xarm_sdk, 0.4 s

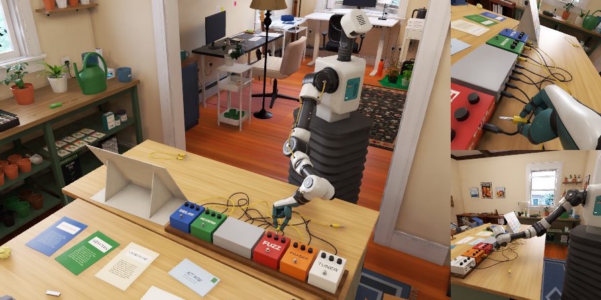R 362 -626 53, 19 -29 -94, -92 -39 -6, 1, tips 14 34 124, 18 55 126, 6 45 62, -10 42 56, -22 42 51. Base. Camera 1299 -1405 1051, -76 43 -48, 49 87 0
arm.set_servo_cartesian([362.2, -625.7, 52.7, -176.1, -20.0, -68.2])
arm.set_gripper_position(12)
arm.move_thumb(14.0, 33.7, 124.3)
arm.move_index(18.5, 55.4, 125.9)
arm.move_middle(6.4, 44.7, 62.5)
arm.move_ring(-10.5, 42.4, 56.0)
arm.move_little(-21.8, 41.6, 51.1)
base.move(0.0, 0.0, 0.0)

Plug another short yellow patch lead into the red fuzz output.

arm.set_servo_cartesian([364.4, -631.9, 49.9, -176.1, -20.0, -70.4])
arm.set_gripper_position(0)
arm.move_thumb(18.3, 50.7, 118.9)
arm.move_index(19.0, 39.3, 119.4)
arm.move_middle(6.4, 44.7, 63.3)
arm.move_ring(-10.2, 42.4, 56.2)
arm.move_little(-21.2, 41.0, 51.3)
base.move(0.1, 0.1, 0.0)
